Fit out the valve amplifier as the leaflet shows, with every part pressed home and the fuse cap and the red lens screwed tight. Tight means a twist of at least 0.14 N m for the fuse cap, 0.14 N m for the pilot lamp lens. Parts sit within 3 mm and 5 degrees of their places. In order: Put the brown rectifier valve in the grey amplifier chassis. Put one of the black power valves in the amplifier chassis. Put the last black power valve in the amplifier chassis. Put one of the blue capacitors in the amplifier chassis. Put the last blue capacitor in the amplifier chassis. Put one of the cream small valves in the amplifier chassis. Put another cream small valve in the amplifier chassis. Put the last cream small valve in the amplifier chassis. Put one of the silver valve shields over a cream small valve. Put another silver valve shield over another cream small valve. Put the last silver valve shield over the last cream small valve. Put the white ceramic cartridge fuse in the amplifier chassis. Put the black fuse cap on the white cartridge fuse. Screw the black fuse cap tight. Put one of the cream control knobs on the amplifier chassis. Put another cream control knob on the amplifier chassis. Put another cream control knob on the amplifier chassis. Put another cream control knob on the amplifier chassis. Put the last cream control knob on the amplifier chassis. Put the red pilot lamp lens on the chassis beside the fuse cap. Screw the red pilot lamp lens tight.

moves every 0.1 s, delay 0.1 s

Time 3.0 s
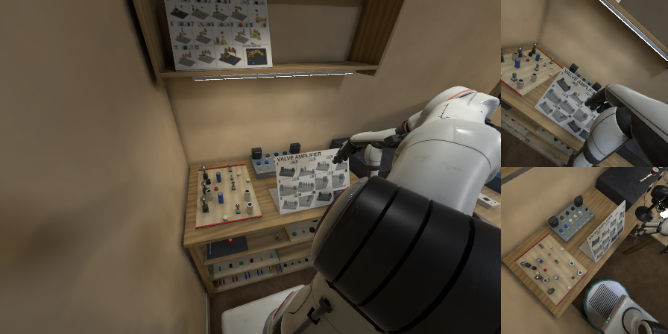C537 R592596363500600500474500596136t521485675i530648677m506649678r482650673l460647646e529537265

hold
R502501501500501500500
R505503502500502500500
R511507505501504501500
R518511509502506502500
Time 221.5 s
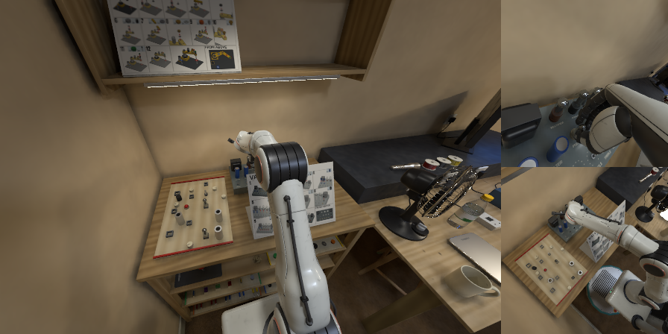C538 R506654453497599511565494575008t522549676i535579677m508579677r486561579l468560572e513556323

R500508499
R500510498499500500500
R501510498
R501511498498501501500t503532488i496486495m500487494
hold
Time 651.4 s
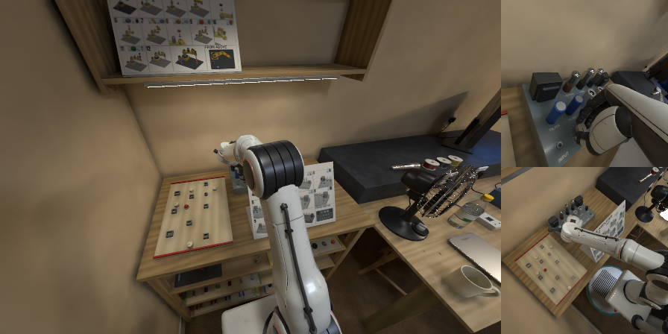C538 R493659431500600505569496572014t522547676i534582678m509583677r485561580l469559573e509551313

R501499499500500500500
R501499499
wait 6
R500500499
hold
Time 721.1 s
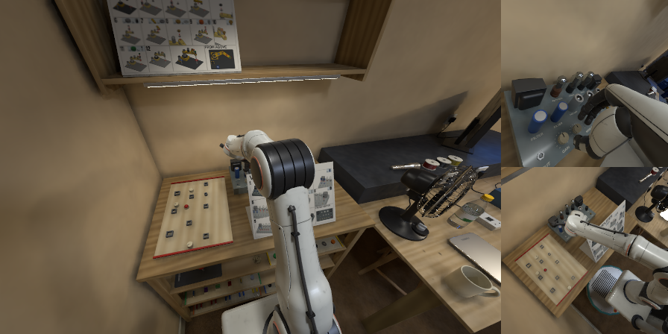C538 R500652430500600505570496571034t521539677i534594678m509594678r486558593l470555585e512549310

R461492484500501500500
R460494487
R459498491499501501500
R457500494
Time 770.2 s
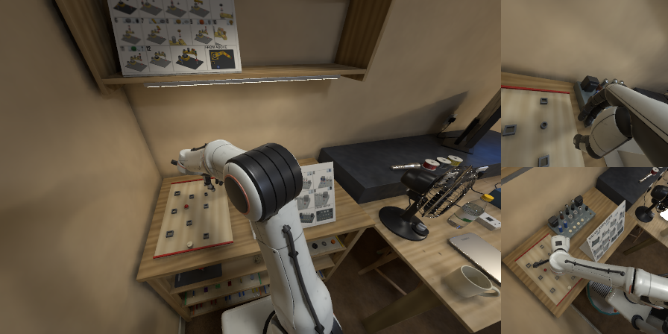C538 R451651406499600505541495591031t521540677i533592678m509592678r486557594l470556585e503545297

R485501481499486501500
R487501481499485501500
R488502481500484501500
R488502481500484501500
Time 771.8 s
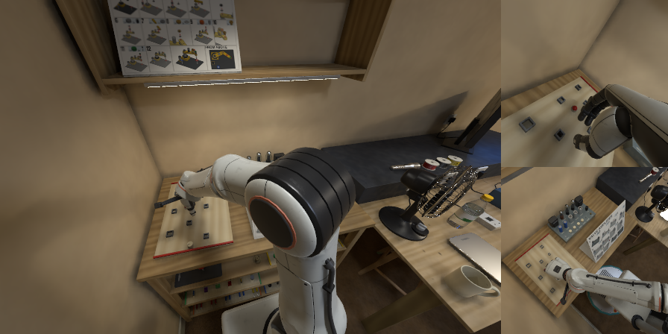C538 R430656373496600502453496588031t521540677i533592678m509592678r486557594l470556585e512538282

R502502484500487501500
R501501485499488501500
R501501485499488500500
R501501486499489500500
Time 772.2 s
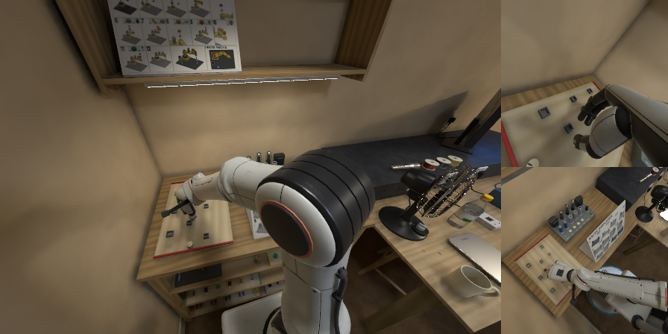C538 R431657368496600502436496577031t521540677i533592678m509592678r486557594l470556585e517538281

R501501487499489501500
R501501486499488501500
R501501484499487501500
R501501482499486501500
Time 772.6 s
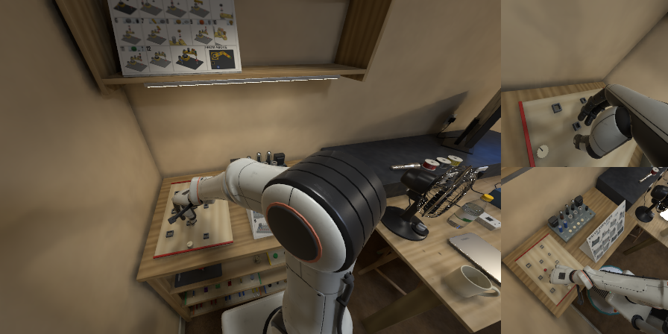C538 R431658361495600501424496564031t521540677i533592678m509592678r486557594l470556585e518537280

R501502482499485500500
R501502481499484500500
R503503479499484501500
R506503478499485501500
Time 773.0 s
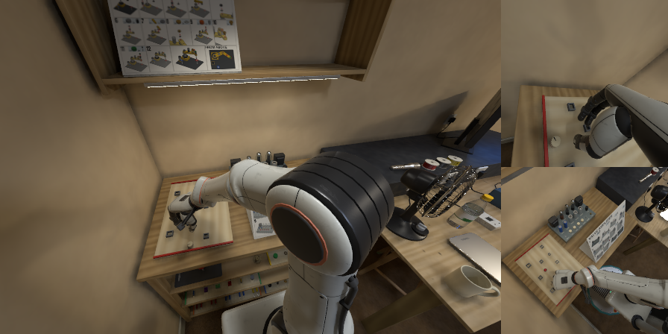C538 R431659353496600500411496545031t521540677i533592678m509592678r486557594l470556585e519537279

R508503478499485501500
R508505480499486500500
R507509484499489500500
R505511489498493500500
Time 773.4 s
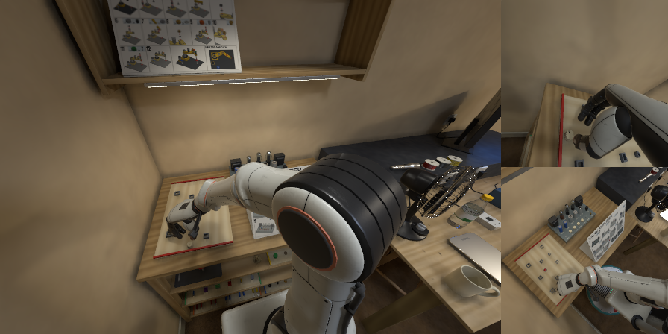C538 R434662344496600499403496525031t521540677i533592678m509592678r486557594l470556585e521537278

R502511495
R501509499
R501504500500500500500
hold
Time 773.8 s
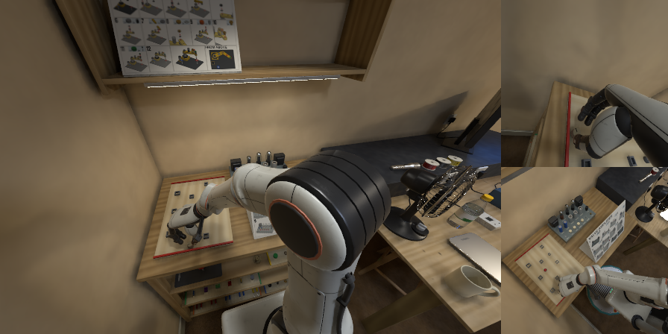C538 R435666342496600498402496521031t521540677i533592678m509592678r486557594l470556585e519537280

hold
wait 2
R501501500
R501504501500502500500
R501508501500503501500
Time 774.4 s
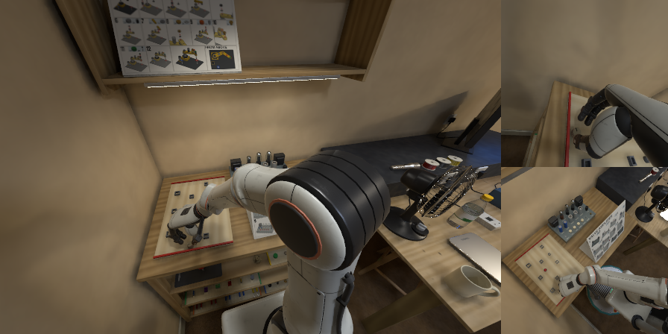C538 R435666342496600498402496521031t521540677i533592678m509592678r486557594l470556585e519537281

R502511500500503501500
R502512500500503500500
R501511500
R501508500
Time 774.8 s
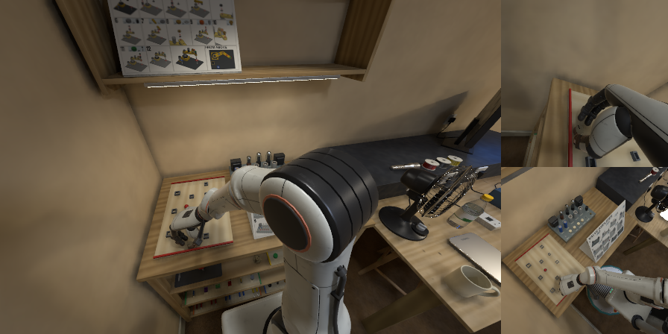C538 R435671343495600498403496526031t521540677i533592678m509592678r486557594l470556585e517538283

R502506500
R501506499
hold
hold
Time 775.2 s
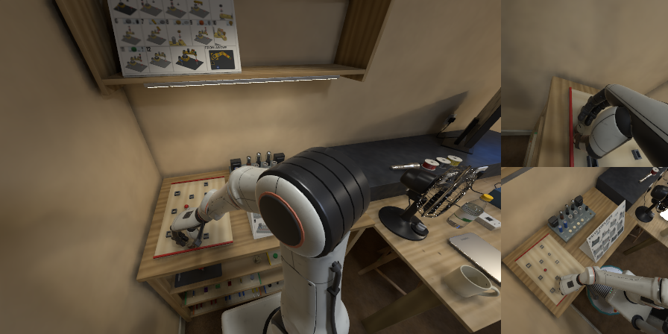C538 R435673341496600497403497525030t522541676i533592678m509592678r486557594l470556585e517539283

Rt499501501i500498500m500497500
Rt499503500i500495500m500495500
Rt499504500m500495500
Rt499504500i500495500m500494500
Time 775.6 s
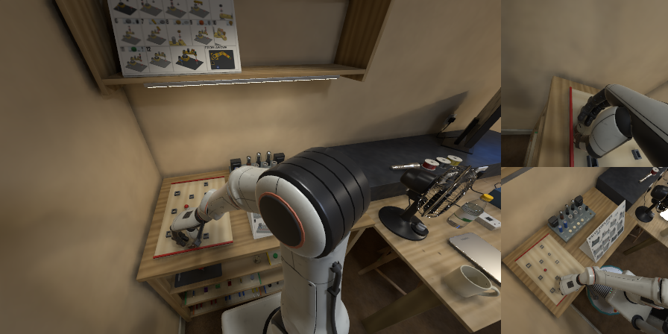C538 R435673341497600497403497525027t522542677i533590678m509590678r486557594l470556585e517539283

Ri500495500m500494500
Rt500505500i500495500m500494500
Rt500505500i500495500m500494500
Rt500506500i500495500m500494500
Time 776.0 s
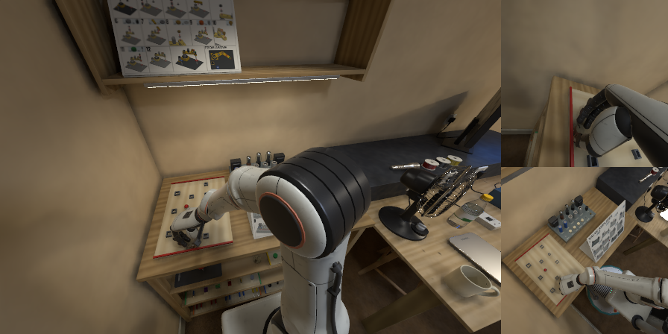C538 R435673341497600497403497525020t522543677i533585678m509583678r486557594l470556585e517539282

Rt499502499i500499499m500499499
Rt500506498i500499499m500498498r500500499l500500498
Rt500508498i500499499r500500496l500500496
hold
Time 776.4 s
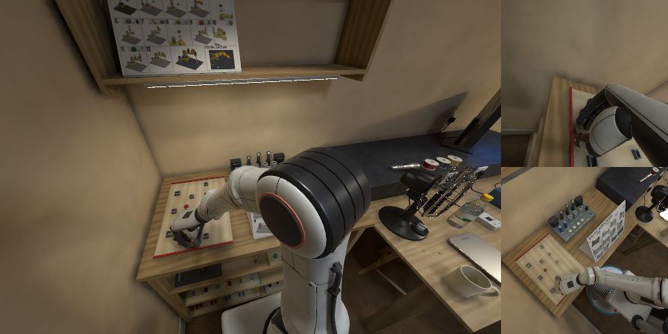C538 R435673341497600497403497525017t522543677i534582678m509580678r486557594l470556585e517539282

Rr500500496l501501496
Rr500500496l501501496
Rr500501496
Rt500505499l500500498
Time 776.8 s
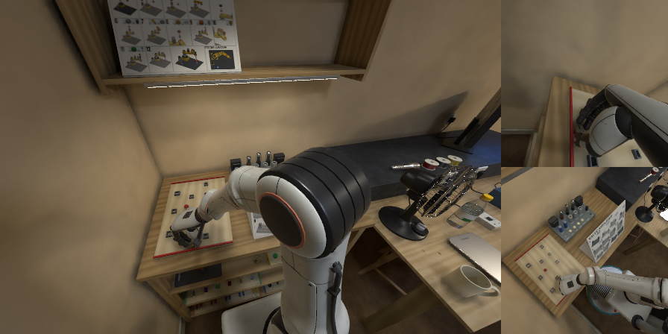C538 R435673341497600497403497525016t522543677i534582678m509580678r486557588l470556579e517539282

R499504500t500502500i500499500m500499500r500500501l500500501
R499503500t500499500i500501500m500501500r500500503l500500502
R500501499t500499500i500502500m500502500
R500499499t500498500i500503500m500503500r500500501
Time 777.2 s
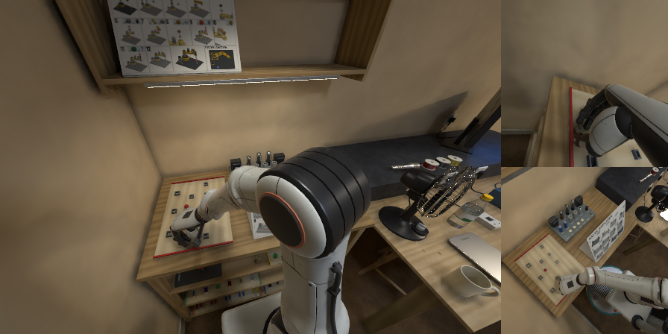C538 R435672343497600497403497526017t522543677i534582678m509580678r486557587l470557578e516538284

Rt500497500i500503500m500503500
R500499500500499501500t500495500i500507500m500507500r500500501l500499501
R501498500500497501500m500508500r500500503l500500502
R501498500500496501500m500507500l500500502
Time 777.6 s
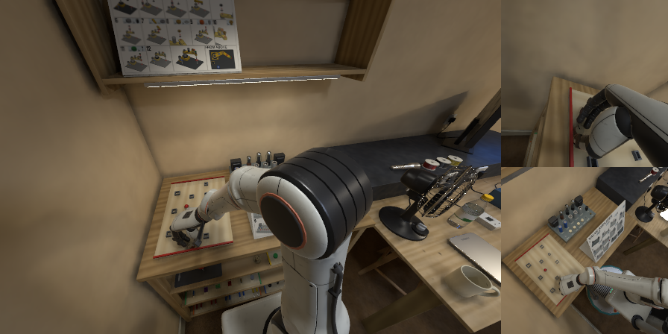C538 R435672343496600498403497526022t522541677i534585678m509583678r486557589l470557580e517538283

R500498500500495501500t499500500r500500503l500500502
R500498500501495501500t500503500i500501500r500500502l500500502
R501498500500495501500t500504500r500500502l500500502
R501498500500496501500l501499502
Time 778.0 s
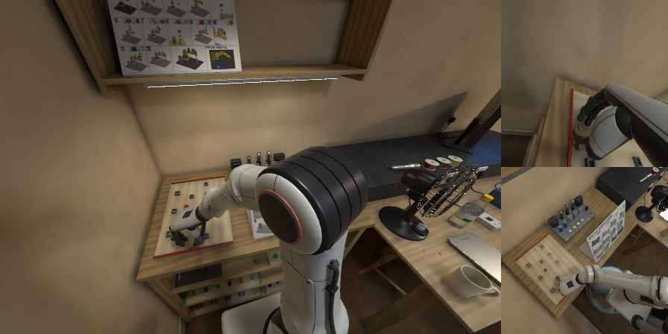C538 R435671343495600498402495518032t521538677i534591678m509591678r486557593l469556583e516538284

R500498500500497500500t500502500
R501499500500498500500
hold
R501499500
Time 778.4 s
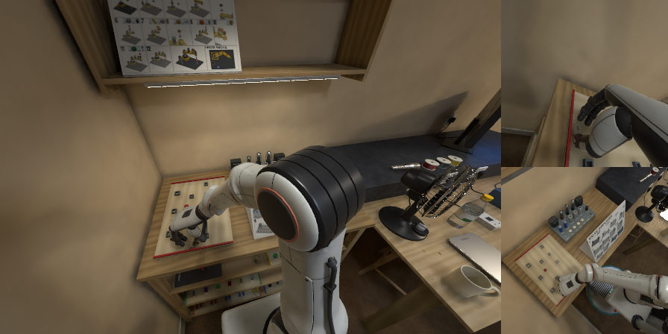C538 R435671343495600498401495514029t522541677i534591678m509591678r486557594l470555585e516538285

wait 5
R501500500
hold
hold
hold
R502500500
R503501500500501499500
R503502500500502499500
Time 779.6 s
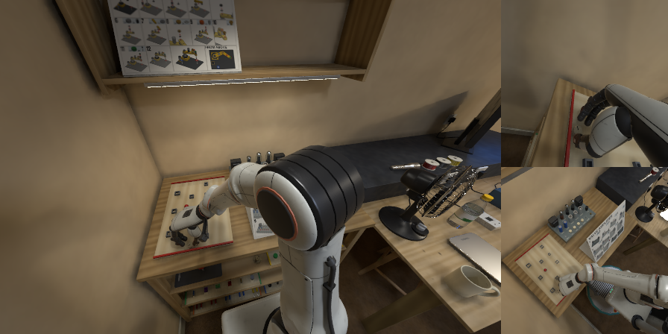C538 R435671343494600498401495513028t522542677i534591678m509591678r486557594l470555585e516538286

R502502499
R501502499
R501502500
R501503500
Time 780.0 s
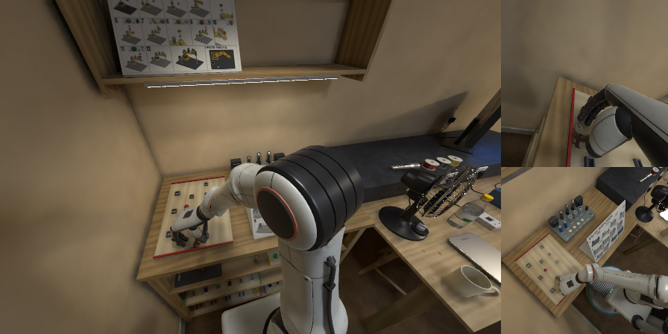C538 R435672343495600498401496515028t522542677i534591678m509591678r486557594l470555585e516538286

R501503500
R501502499
hold
hold
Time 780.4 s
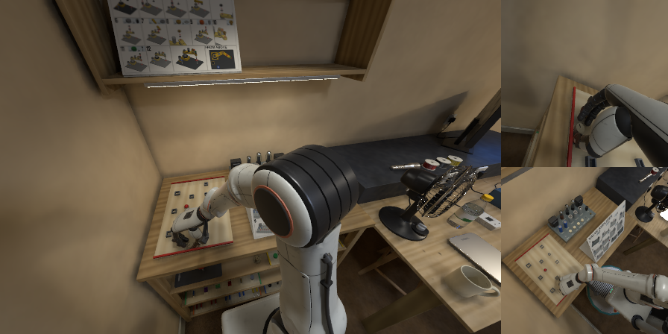C538 R435673343495600498401496515028t522542677i534591678m509591678r486557594l470555585e515539287

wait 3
Rt500505500i500496500m500495500
hold
Rt500505500i500496500m500495500
Rt499505500i500496500m500495500
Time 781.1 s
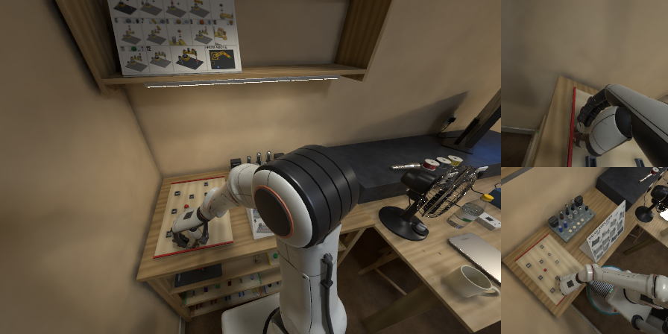C538 R435673343495600498401496515022t522545677i534588678m509588678r486557594l470555585e515539286

Rt499500500i499500500m500495500
R501500500m500495500
Rt500504499i499498500m500500499
Rt501508498i500496499m500500499r500500497l500501498
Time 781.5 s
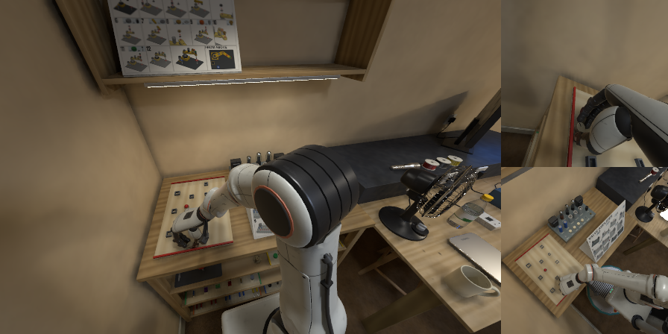C538 R435673343495600498401496515018t521546677i534588678m509583678r486557594l470555585e515539287

Rr500500496l500500497
Rt501506499i500497499r500500496l500500496
Rm500498500r500501496l500500496
Rl500501497
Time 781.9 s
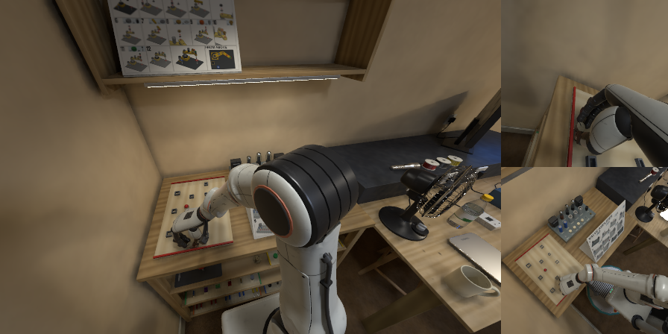C538 R435674343495600498401496515017t521548677i534587678m509584678r486557591l470556582e515539287

hold
R501499500t501509498i499494499m500497499r500501498
R501498500t502514496i498492498m500495498r499501497l500501498
R501496500t502518495i498490497m500493497r500501496l501501497
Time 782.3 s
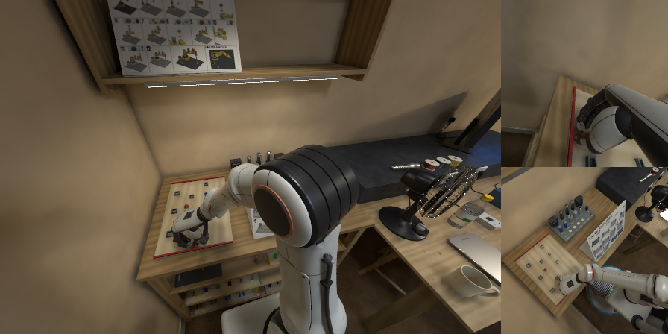C538 R435673343495600498401496515016t521548677i534587679m509583678r486558587l470557579e515539287

R501494499t502518494r500501496l501501497
R501492499t502518494i498488496m499492496r500501496l501501497
R501491500t502518494l500501497
R500489503500502499500r499501497
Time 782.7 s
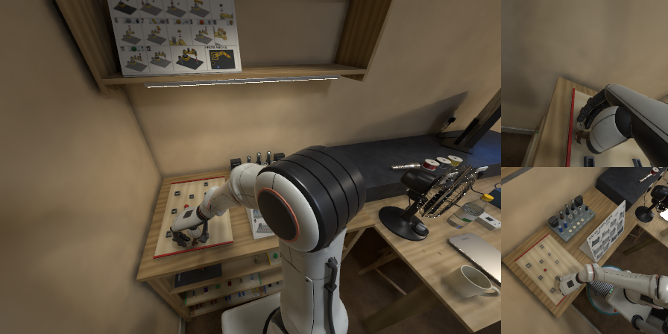C538 R436671343495600498401496515014t521549677i534587678m509582677r486559582l470558574e516538285

R498486507499505499500
R496484513499509500500t503519494i498488496m500493497r499502498l500501499
R495486519500513500500t503521493i498487496
R495487522501515500500m500492497
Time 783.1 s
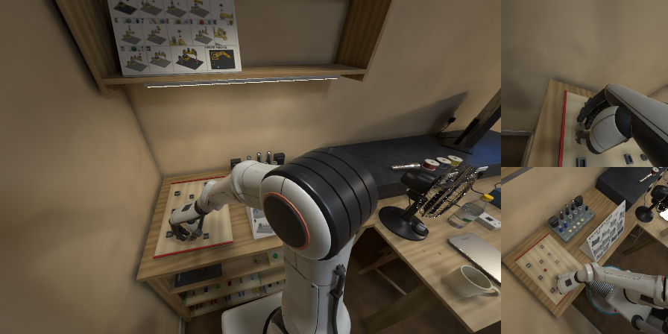C538 R434665347496600497403497525014t521549677i534587678m509582677r485561580l469559572e518538283

R495487522501515500500
R496488520500515500500
R498491518501515500500
R500494517501515500500
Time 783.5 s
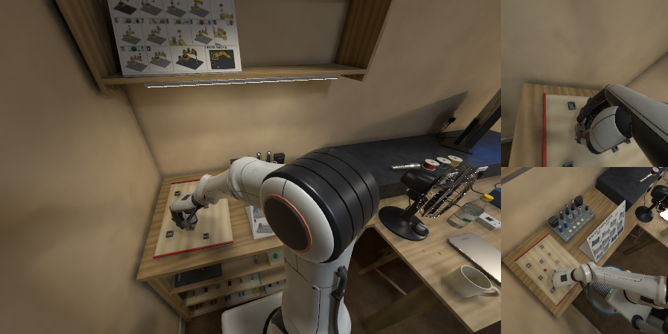C538 R432661356495600498410497544014t521549677i534587678m509582677r485561579l469560572e518538282

R501495516501516500500
R502495515501515499500
R502496514501514499500
R502496514501513500500
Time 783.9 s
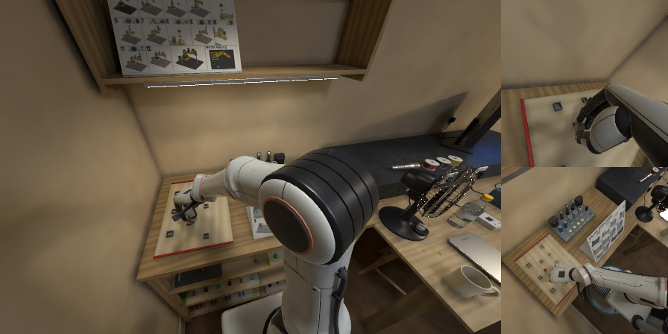C538 R432659364496600499424497565014t521549677i534587678m509582677r485561579l469560572e518538282

R502497513501512500500
R502497512501512500500
R502497512501512500500
R502497512501512499500
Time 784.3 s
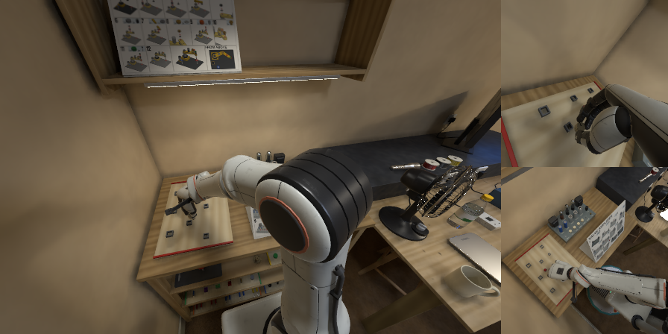C538 R432657370495600500438497579014t521549677i534587678m509582677r485561579l469560572e517538282

R502497513500512499500
R502496514500513499500
R503496516501515499500
R504496516501516499500t504520494i497486496m500493497
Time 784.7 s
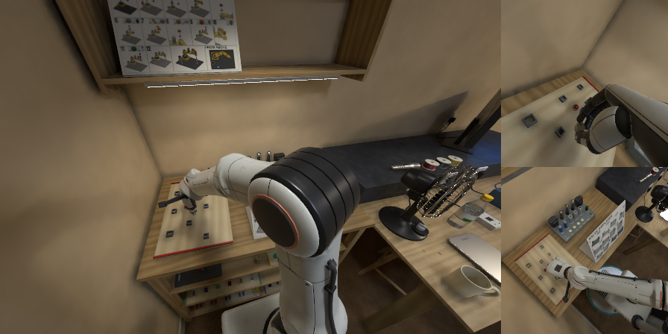C538 R431656374495600500454498589014t521549676i534587678m509581677r485561579l469560572e513538282

R506496517501516500500
R510496518501515500500
R513497518501515499500
R514496519501515499500
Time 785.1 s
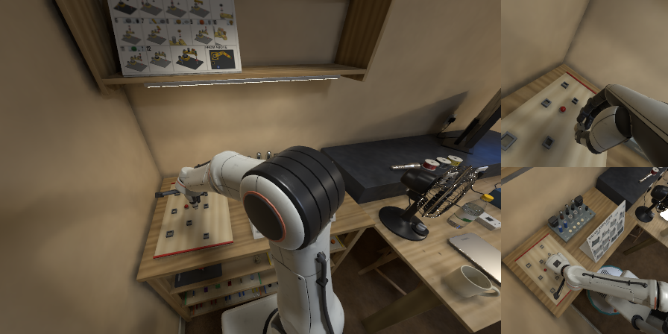C538 R434655382495600502476497597014t522549677i534587679m509581677r485561579l469560572e511539285

R515496519501516499500
R516497518500516499500
R515498518500515499500
R515497518501515499500
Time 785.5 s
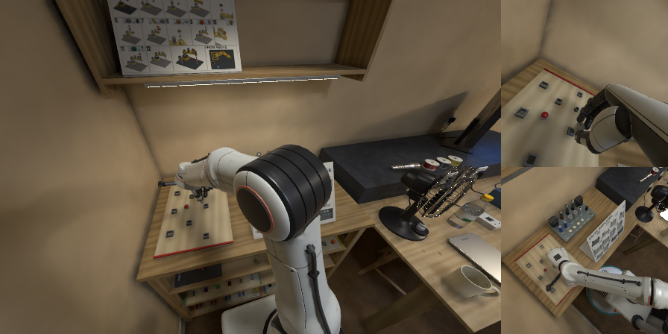C538 R439653389496600503497497600014t522549677i534587679m509581677r485561579l469560572e508540288

R516497518501516499500
R516497518500515499500
R516497519500515499500
R515497518500515500500
